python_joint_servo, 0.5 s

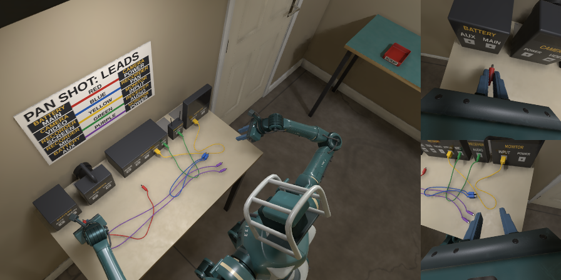R joints 144 82 -117 122 -80 71 16, 434 -304 160, 56 26 -79, 43 -90 0, 38. L joints 96 64 -88 78 -98 61 15, 622 444 73, 61 -2 -79, -2 -100 0, 11. Torso joints 255. Base. Camera 89 465 1316, 30 -46 -83, -74 -67 10
right.servo_j([2.505, 1.427, -2.046, 2.129, -1.401, 1.247, 0.280])
right.gripper.move(0.038)
left.servo_j([1.680, 1.122, -1.544, 1.366, -1.702, 1.061, 0.255])
left.gripper.move(0.011)
torso.move(0.255)
base.move(0.000, 0.000, 0.000)

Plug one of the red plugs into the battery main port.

left.servo_j([1.620, 0.986, -1.535, 1.104, -1.664, 0.991, 0.129])
left.gripper.move(0.000)
